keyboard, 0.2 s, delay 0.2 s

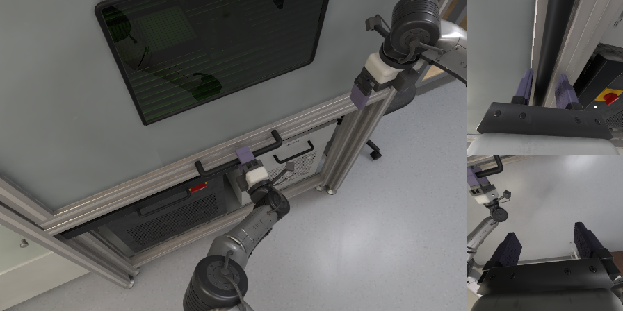R 292 583 473, 0 100 0, 91 0 42, 94. L 9 872 481, -42 0 91, 0 100 0, 41. Camera 1765, -2 87 48, 100 2 0

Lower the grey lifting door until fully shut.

L> r1 z22
